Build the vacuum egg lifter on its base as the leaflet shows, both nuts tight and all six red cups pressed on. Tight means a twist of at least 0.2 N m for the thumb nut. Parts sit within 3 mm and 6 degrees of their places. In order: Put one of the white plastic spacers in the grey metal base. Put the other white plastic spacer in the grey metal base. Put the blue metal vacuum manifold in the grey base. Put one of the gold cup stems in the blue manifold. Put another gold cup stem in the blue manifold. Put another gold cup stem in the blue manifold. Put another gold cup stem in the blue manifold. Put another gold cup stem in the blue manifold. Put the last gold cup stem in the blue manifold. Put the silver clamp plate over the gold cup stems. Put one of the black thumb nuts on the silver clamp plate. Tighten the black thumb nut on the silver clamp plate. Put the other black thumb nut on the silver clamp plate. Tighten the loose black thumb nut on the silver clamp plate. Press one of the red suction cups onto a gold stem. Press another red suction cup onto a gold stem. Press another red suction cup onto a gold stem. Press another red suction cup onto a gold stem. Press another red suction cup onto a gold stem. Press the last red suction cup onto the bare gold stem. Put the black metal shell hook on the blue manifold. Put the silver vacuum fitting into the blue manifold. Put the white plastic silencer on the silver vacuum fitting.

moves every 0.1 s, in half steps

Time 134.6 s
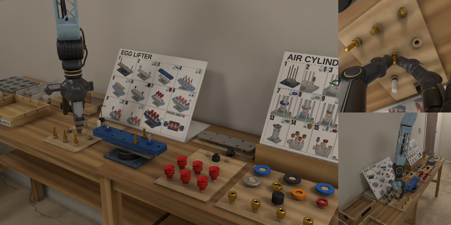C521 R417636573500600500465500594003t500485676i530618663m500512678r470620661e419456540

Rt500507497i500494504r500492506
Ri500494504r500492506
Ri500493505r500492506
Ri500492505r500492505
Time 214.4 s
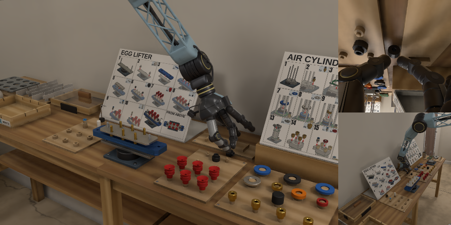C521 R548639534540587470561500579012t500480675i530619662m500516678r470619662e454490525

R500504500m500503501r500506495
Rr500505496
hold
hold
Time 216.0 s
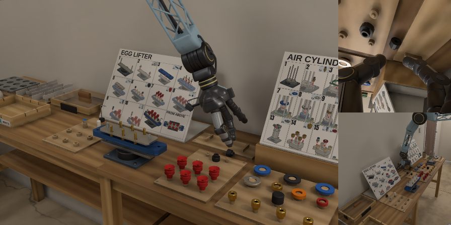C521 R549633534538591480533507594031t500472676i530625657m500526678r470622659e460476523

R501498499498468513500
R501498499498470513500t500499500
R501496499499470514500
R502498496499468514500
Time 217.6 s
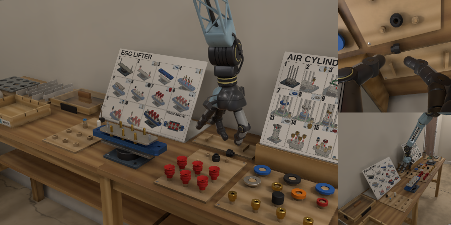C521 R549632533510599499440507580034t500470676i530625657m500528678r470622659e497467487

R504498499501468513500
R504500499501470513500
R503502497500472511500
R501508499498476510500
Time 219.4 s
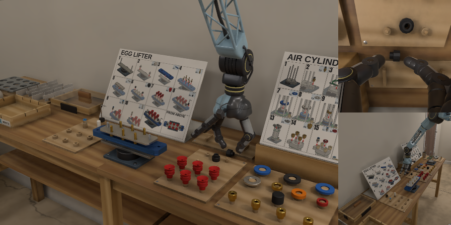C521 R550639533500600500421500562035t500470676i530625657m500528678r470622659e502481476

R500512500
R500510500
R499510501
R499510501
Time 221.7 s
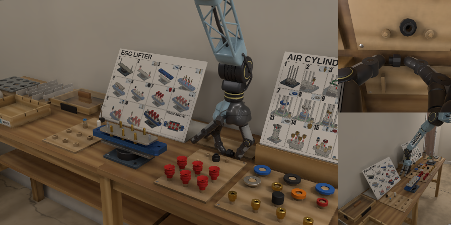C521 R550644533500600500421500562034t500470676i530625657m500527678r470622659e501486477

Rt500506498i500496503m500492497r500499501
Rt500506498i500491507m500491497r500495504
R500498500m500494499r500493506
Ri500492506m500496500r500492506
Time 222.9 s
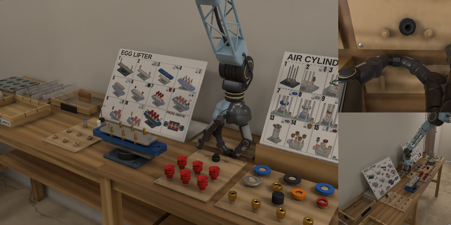C521 R549643533499600501421499561017t500477675i530598675m500518677r470614666e502486476

R500498497i500497501m500493498
R499494499i500497501
R500488500
R499484501
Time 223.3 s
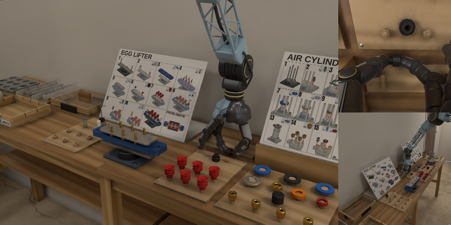C521 R549642533499600501421499562017t500478675i530594676m500518677r470610669e502484476

R500476500
R498474504499496499500
R500476511500490500500
R498486518499482501500
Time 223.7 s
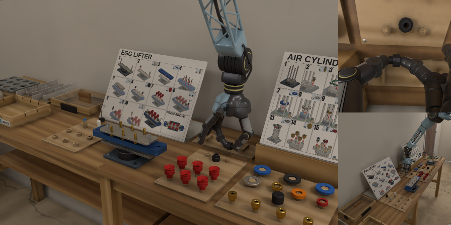C521 R549637534500600500419500559017t500478675i530594676m500518677r470609670e502479477

R499492525499476501500
R497498532500470500500
R496500534500468500500
R498502530500472500500
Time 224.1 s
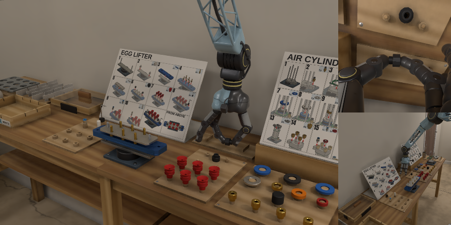C521 R549636540500600499409500541017t500478675i530594676m500518677r470609670e501482479

R499506523501480499500
R501514513501488499500
R501518504
R501516501
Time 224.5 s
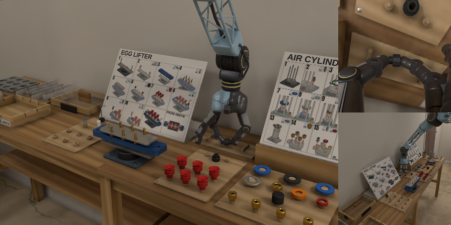C521 R549639543500600500405500531017t500478675i530594676m500518677r470609670e499487480

R499510501
R499506501
hold
hold
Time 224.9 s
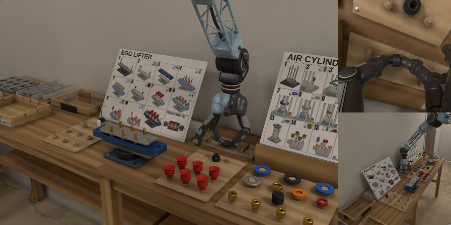C521 R549640543500600500405500531017t500478675i530594676m500518677r470609670e499489480

R500500500
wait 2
R501502499
R501504499
R500504500
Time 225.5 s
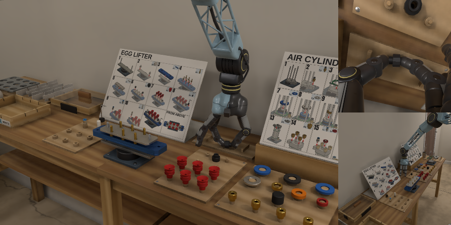C521 R549641543500600500405500531017t500478675i530594676m500518677r470609670e499489480

R499502501
R499502499
hold
R500502500
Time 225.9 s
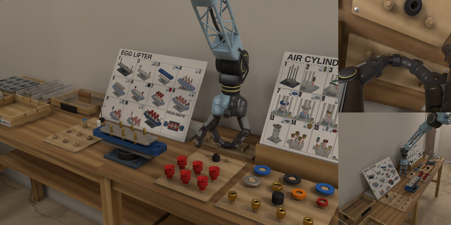C521 R549642543500600500405500531017t500478675i530594676m500518677r470609670e499490480

hold
hold
R500500500
hold
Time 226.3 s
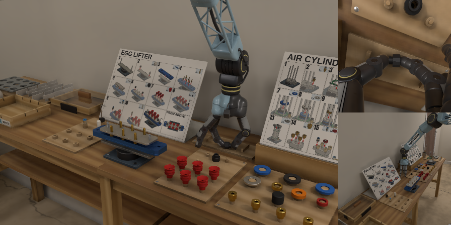C521 R549642543500600500405500531017t500478675i530594676m500518677r470609670e499490480

R499502499
hold
hold
R500502500m500492497
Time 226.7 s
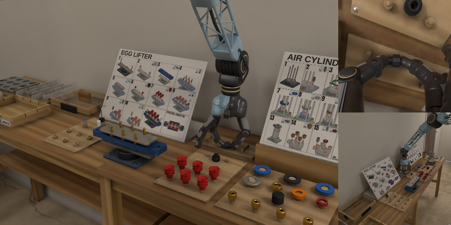C521 R549642543500600500405500531016t500478675i530594676m500518677r470609670e499490480

hold
hold
R500500500
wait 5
Rt500503500m500496499
Rt500501500m500499500
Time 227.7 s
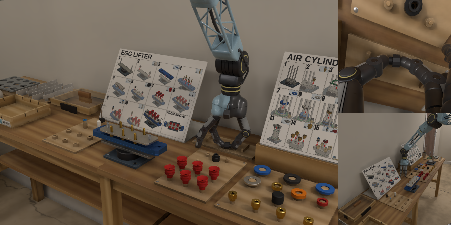C521 R549642543500600500405500531016t500478676i530594676m500517677r470609670e499490480

Rt500499500m500501500
hold
Rt500499500m500501500
Rt500499500
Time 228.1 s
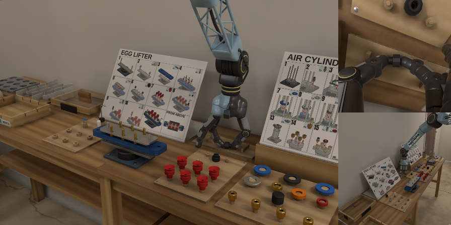C521 R549642543500600500405500531019t500477676i530594676m500519677r470609670e499490480

Rt500497500m500502500
Rt500492500i500507497m500506500r500504497
Rt500491500i500516491m500507501r500509493
Rt500492500i500517491m500506501r500512490
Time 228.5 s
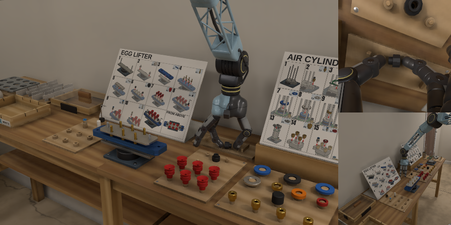C521 R549642543500600500405500531032t500470676i530605671m500525678r470614666e499490480

Rt500494500i500516490r500511492
Ri500514490m500502500r500508494
Rt500501500i500511491m500502500r500505496
Rt500503500m500502500
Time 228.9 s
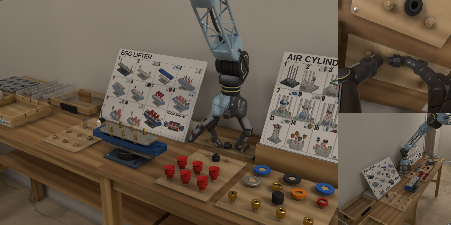C521 R549642543500600500405500531037t500466676i530622659m500527678r470624658e499490480

Rt500501500m500498500
Rt500503499i500497503m500493498r500496503
Rt500504499i500492506m500491498r500493506
R500496500t500502501i500502498m500503501r500502498
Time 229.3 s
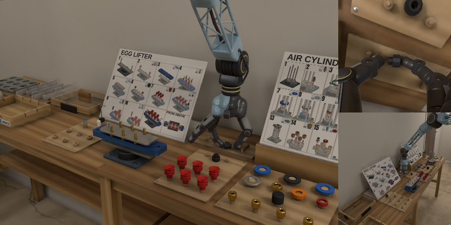C521 R549642543500600500405500531028t500470675i530618662m500521676r470620661e499490480

R500492500i500505496
R500482500t500499501
R499472499m500503500
R501464499500502500500m500502500
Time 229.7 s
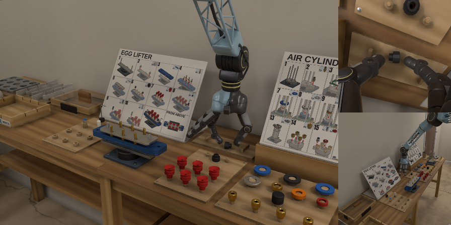C521 R549638543500600500405500531035t500470676i530625657m500528678r470625657e499486480

R499464499501506499500
R500470500502514496500
R497484500503524494500
R497494500505528490500
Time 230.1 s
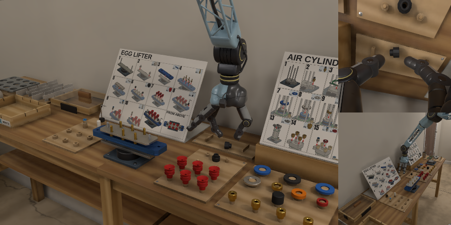C521 R549633543504600502410503544036t500469676i530625657m500529678r470625657e500477481

R497498500506530489500
R497498500505530490500
R497498500505532490500
R496498501505532490500
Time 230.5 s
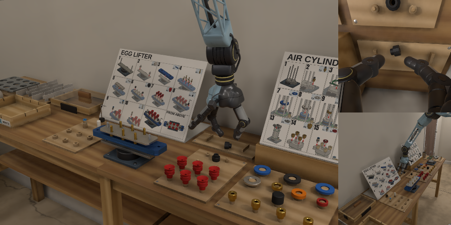C521 R548633543513599504423507564036t500469676i530625657m500529678r470625657e497471486

R494500500506530489500
R497498500505530487500
R497500500503530489500
R496500501503530489500
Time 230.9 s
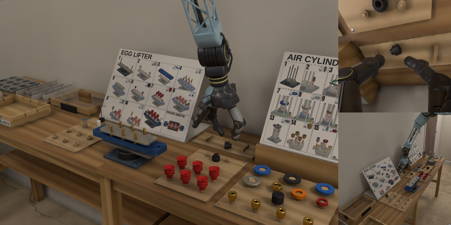C521 R548632543521598504440510580036t500469676i530625657m500529678r470625657e490467496

R496498501505530490500
R496498501506530489500
R497498500505532487500
R496500501503532489500
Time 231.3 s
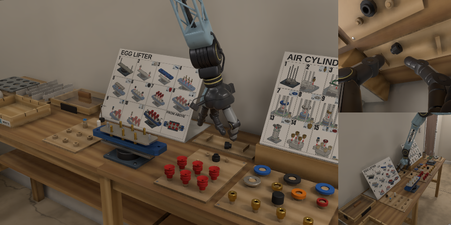C521 R547632543529596502462510592036t500469676i530625657m500529678r470625657e481466507

R497498503503530489500
R499500501505530487500
R497500500505530487500
R496500501503530489500
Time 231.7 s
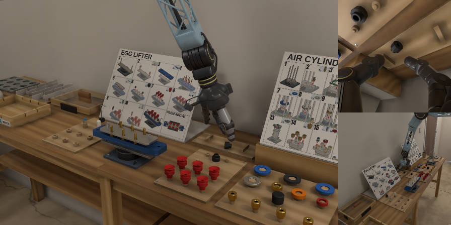C521 R547632544537593498484508598036t500469676i530625657m500529678r470625657e469468517

R497498503503532489500
R496500501505532490500t500499500
R497500503506530489500m500501500
R497498503505530487500
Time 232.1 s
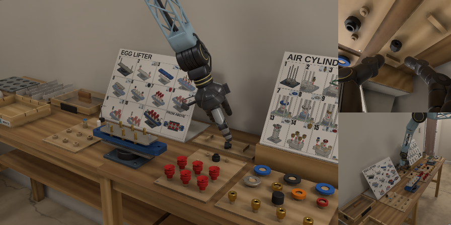C521 R547632544543590492508505600037t500469676i530625657m500529678r470625657e459472524

R496500501503530489500
R497502503503530489500
R499506501503528489500
R497514500503520492500
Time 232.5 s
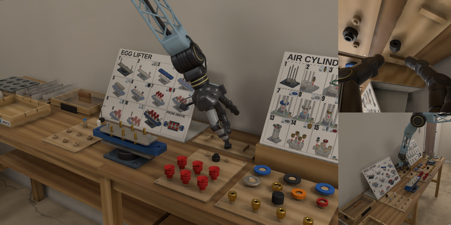C521 R546632544547587485529500596038t500469676i530625657m500530678r470625657e450479529

R497522500
R500528497
R503524500
R500516500
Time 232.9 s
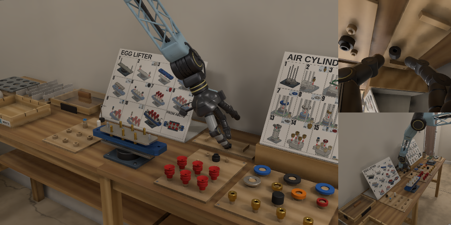C521 R546638544547587485531500595038t500469676i530625657m500530678r470625657e448485529

R500506500500500500500
R500500500
hold
hold
R500502500
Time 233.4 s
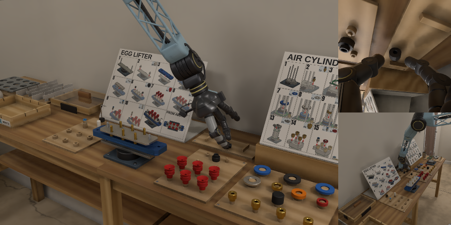C521 R546638544547587485531500595038t500469676i530625657m500530678r470625657e448486529

R500506500
R503510500
R500512500
R499512499
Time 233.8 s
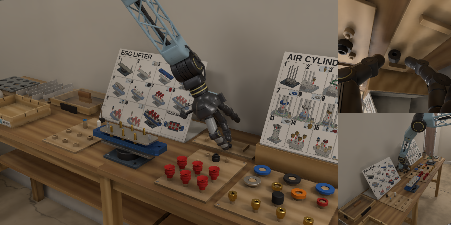C521 R546640544547587485531500595038t500469676i530625657m500530678r470625657e448488528

R499510499
R500506500
R501504501
R501502501
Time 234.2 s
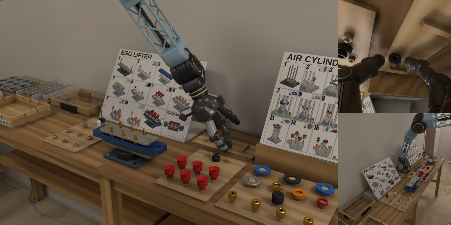C521 R546642544547587485531500595038t500469676i530625657m500530678r470625657e448490528

R500502500
R500502500
R500502500
R501502499
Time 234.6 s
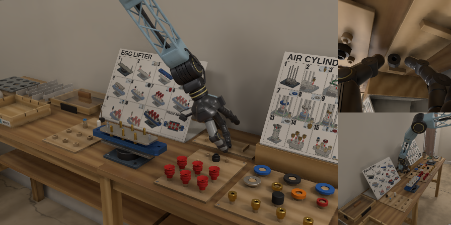C521 R546642544547587485531500595038t500469676i530625657m500530678r470625657e449490528

R500504497
R499504499
R500500500
hold
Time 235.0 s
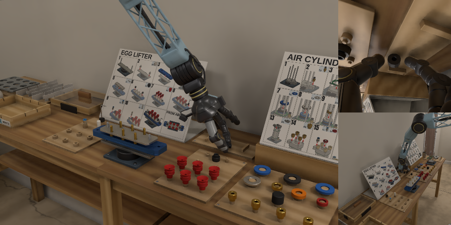C521 R547642544547587485531499595038t500469676i530625657m500530678r470625657e449490528

hold
R499500499
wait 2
Rt500503500m500498500
Rt500501500m500499500
Rt500504499i500498501m500495499r500498502
Rt500507498i500494505m500490498r500493506
Rt500507498i500493506m500490497r500493506
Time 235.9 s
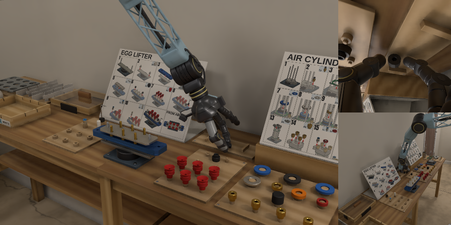C521 R546642544547587485531500595029t500472675i530622659m500525677r470623659e449490528

Rt500507498i500492506m500492498r500492506
Rt500499501i500505496m500503502r500505496
Rt500499501i500506495m500501501r500506495
Rt500502500i500501499m500495499r500499500
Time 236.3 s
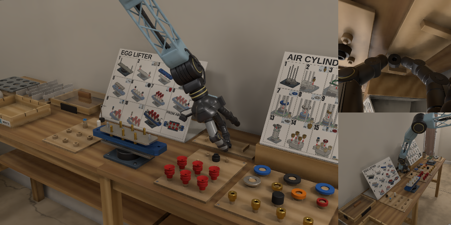C521 R546642544547587485531500595024t500475675i530622659m500522677r470622659e449490528

Rt500506499i500493506m500491498r500492506
Ri500492506r500492506
Rt500506498i500492506m500493498r500492506
Ri500492506m500492498r500492505
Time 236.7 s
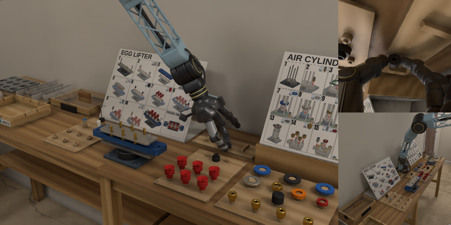C521 R546642544547587485531500595020t500477675i530614666m500520677r470614666e449490528

Ri500492505r500492505
Rt500505499i500493504r500492505
Rm500491497r500492505
Ri500494503r500492504
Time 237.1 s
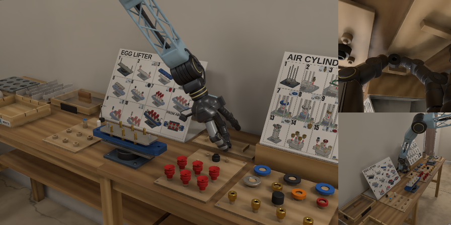C521 R546642544547587485531500595020t500477675i530605671m500520677r470603672e449490528

Rt500506499i500493503r500492504
R499494499
R499490499t500506498i500494503r500496502
R500484500
